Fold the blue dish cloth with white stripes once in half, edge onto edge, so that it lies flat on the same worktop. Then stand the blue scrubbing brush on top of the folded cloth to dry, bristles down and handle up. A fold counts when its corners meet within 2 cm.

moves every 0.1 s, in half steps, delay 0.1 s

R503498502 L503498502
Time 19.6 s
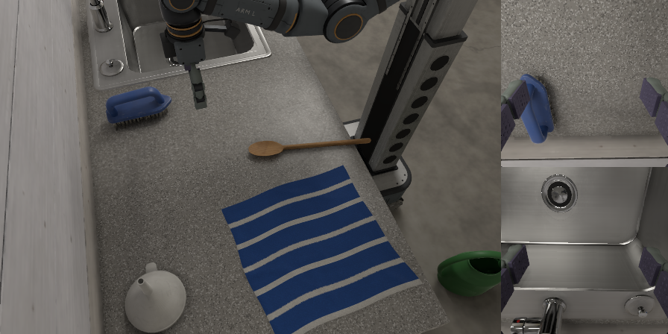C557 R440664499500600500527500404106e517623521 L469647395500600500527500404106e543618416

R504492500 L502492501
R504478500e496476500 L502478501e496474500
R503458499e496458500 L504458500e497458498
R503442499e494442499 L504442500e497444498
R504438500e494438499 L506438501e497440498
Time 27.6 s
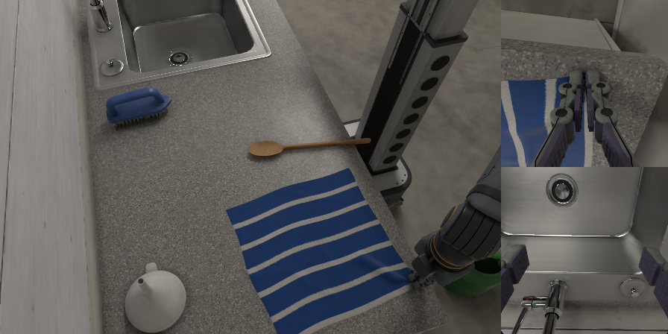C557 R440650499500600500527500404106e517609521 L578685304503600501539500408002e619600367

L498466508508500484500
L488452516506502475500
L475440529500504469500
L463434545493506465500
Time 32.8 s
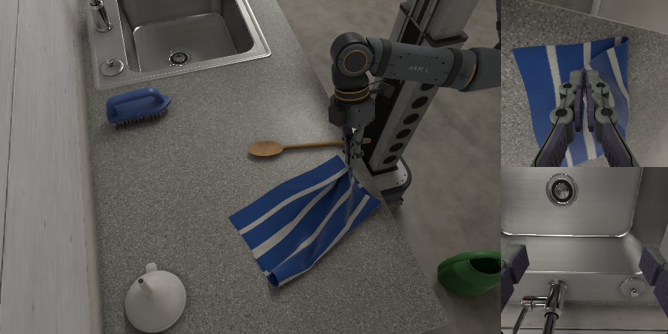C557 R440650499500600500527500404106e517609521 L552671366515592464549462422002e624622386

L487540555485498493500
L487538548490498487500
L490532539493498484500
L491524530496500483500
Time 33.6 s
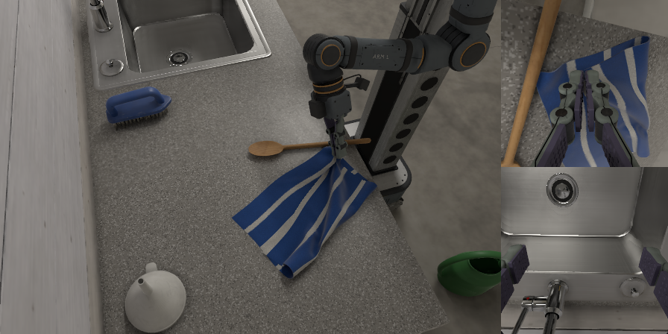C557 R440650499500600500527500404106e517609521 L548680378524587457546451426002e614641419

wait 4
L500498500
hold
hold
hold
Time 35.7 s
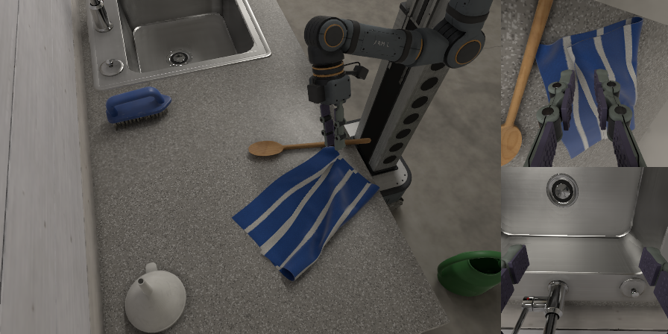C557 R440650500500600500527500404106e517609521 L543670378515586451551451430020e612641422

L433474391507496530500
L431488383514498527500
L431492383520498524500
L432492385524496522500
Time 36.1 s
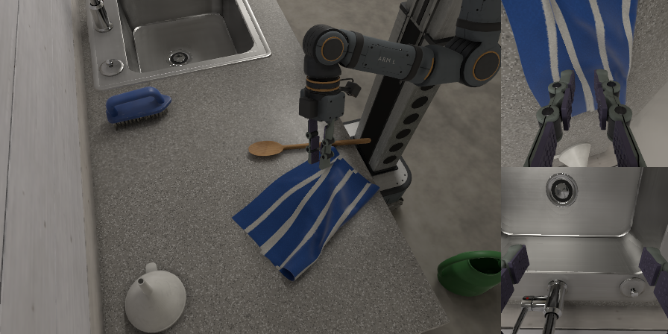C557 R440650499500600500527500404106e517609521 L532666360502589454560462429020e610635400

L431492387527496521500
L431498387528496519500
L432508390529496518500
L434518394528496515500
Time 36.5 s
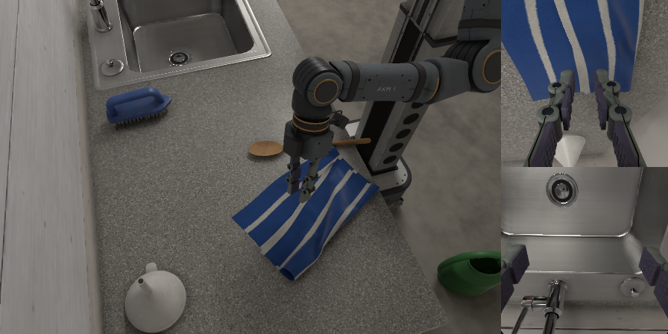C557 R440650499500600500527500404106e517609521 L521666343494594466564478426020e602624385

L441524405525496513500
L450526420521496511500
L461524441515496509500
L471518459512498507500
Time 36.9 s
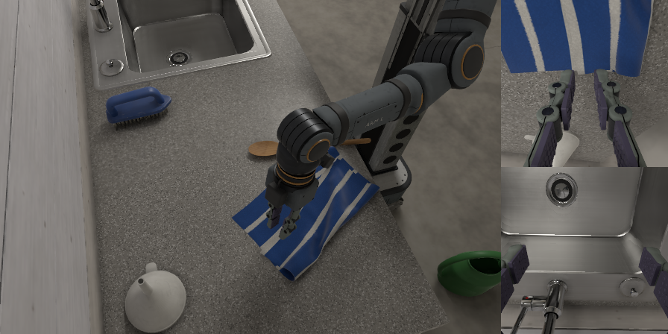C557 R440650499500600500527500404106e517609521 L510671325488598483567496426020e586617381

L484510476
L494504491
L500502500499500502500
hold
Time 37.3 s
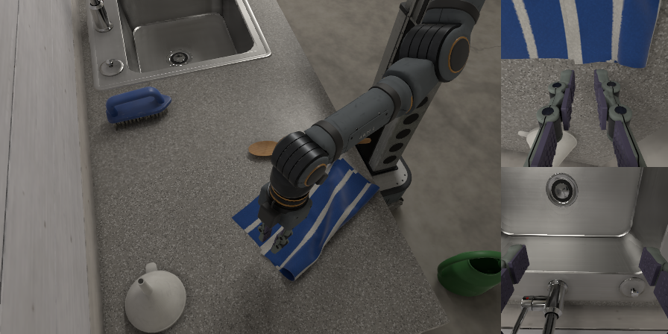C557 R440650499500600500527500404106e517609521 L507673320486598487568500426020e578612380

hold
hold
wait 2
L503496507
hold
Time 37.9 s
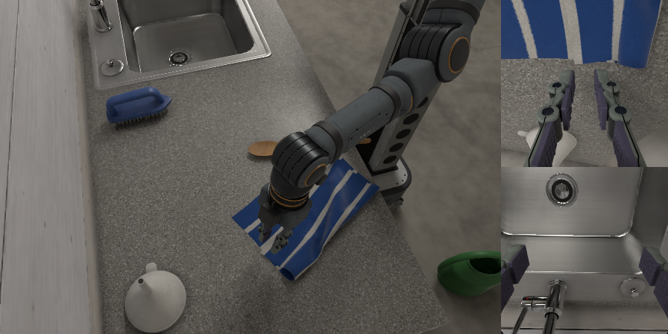C557 R440650499500600500527500404106e517609521 L507673320485598487568500427020e578612380

hold
hold
L500512504499498502500
L498528503499496502500
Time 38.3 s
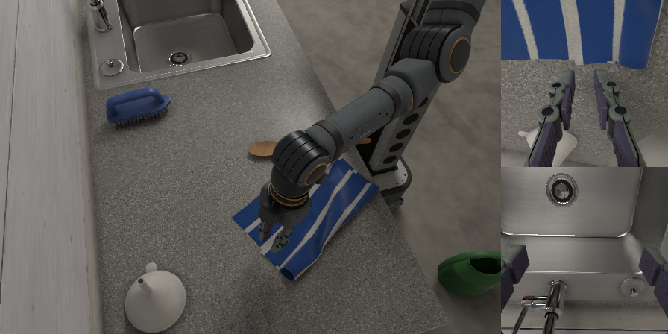C557 R440650499500600500527500404106e517609521 L507673320486598487568500427020e578613380

L497542505496496502500
L496544502496496502500
L499540502
L501532503
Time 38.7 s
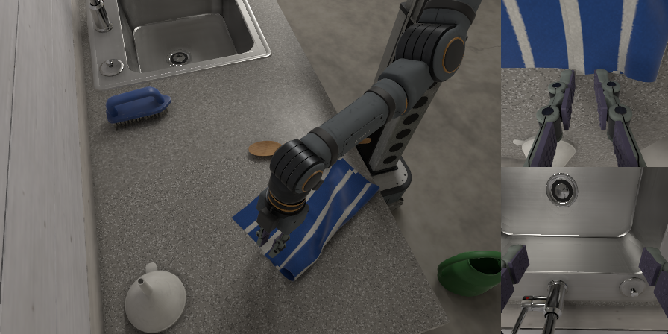C557 R440650499500600500527500404106e517609521 L506679320485598485569500428020e577613382

L502520504
hold
hold
L502498504
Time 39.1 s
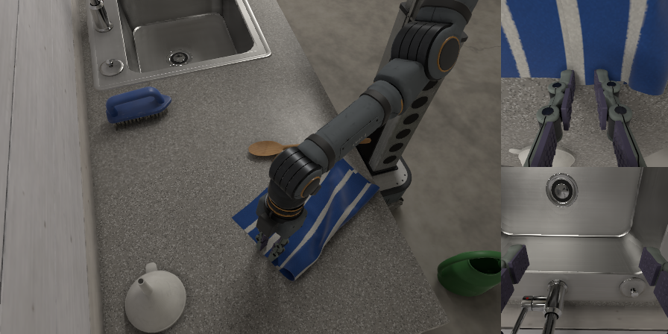C557 R440650499500600500527500404106e517609521 L506684320485598485570500428020e575613383

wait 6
L502498504
hold
L503500502
L503500502500500500490
L502498504500500500490
L502500504500500500490
L502500504500500500492
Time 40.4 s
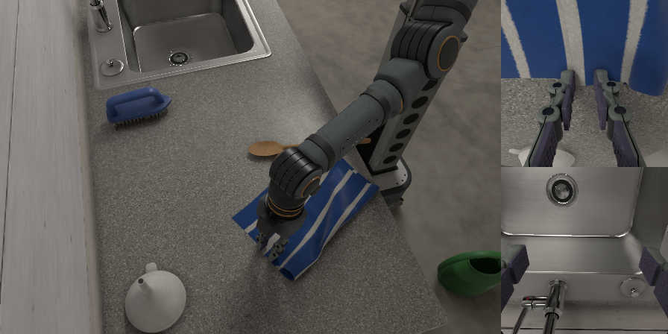C557 R440650499500600500527500404106e517609521 L506684320485598485570500428017e575613383

L503498502500500500495
hold
L502498504
hold
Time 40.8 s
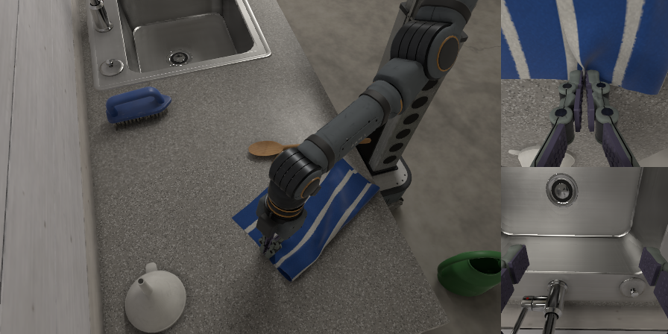C557 R440650499500600500527500404106e517609521 L506684320485598485570500428003e575613383

hold
L502500504
hold
hold
L502498504
hold
hold
L503500502
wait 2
L502498504
hold
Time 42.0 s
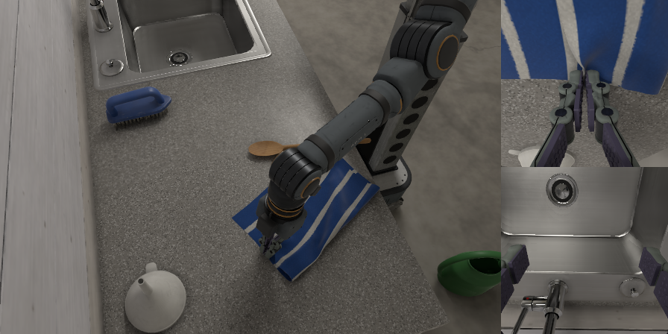C557 R440650499500600500527500404106e517609521 L506684320485598485570500428003e574613383

L502500504
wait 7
L502498504
hold
L503500502
hold
hold
hold
L502498504
hold
L502500504
hold
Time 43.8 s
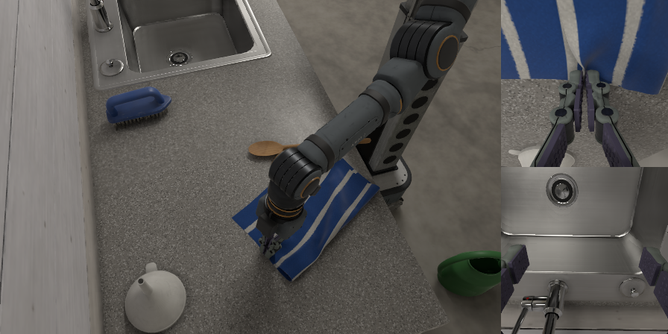C557 R440650499500600500527500404106e517609521 L506684320485598485570500428003e574613383

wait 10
L503498502
hold
hold
hold
L502486504
L501472506
L501450510497500498500
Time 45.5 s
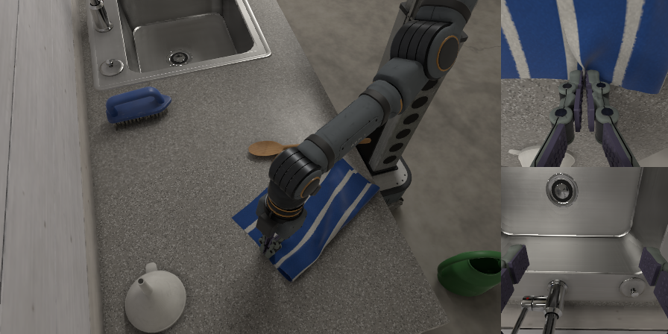C557 R440650499500600500527500404106e517609521 L506684320485598485570500428003e575613383

L498434515493500496500
L494420525491498492500
L486416534487498490500
L476422546485498486500
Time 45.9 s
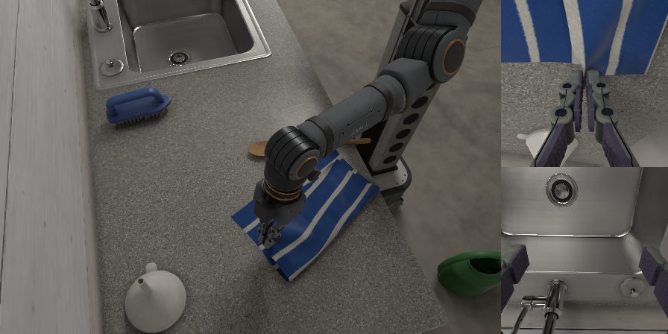C557 R440650499500600500527500404106e517609521 L505675322487597482570496428003e578615383

L465438556480498483500
L455474562479498480500
L452510562478498479500
L452540560481500481500
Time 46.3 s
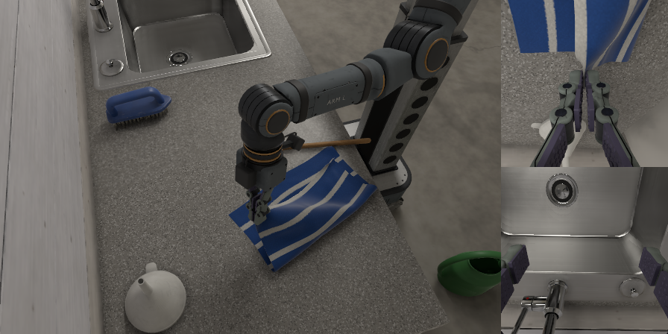C557 R440650499500600500527500404106e517609521 L499665331497596471570481431003e573617388

L455554554483500485500
L463556545486500489500
L470552538489500491500
L479542530491500495500
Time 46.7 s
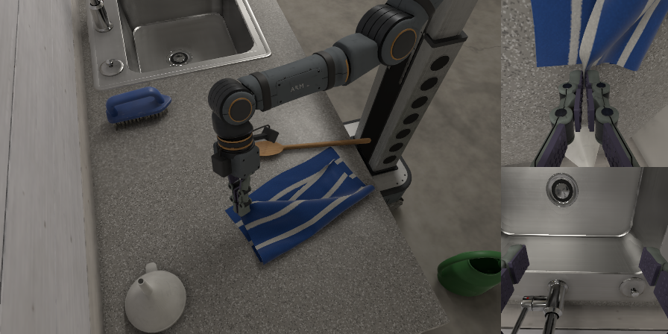C557 R440650499500600500527500404106e517609521 L492673338505593463568470433003e562617398

L484532523493500496500
hold
hold
L502500504
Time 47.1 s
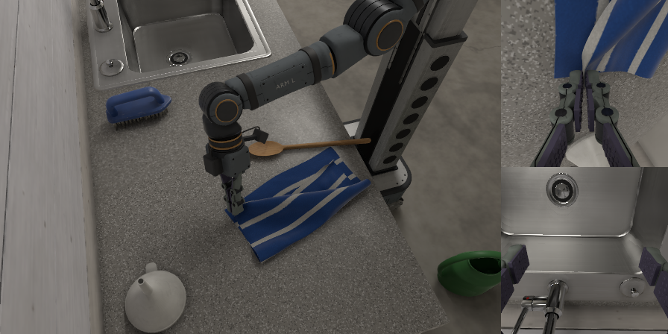C557 R440650499500600500527500404106e517609521 L489680342508591459567465435003e557614402

hold
hold
hold
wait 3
L506494501
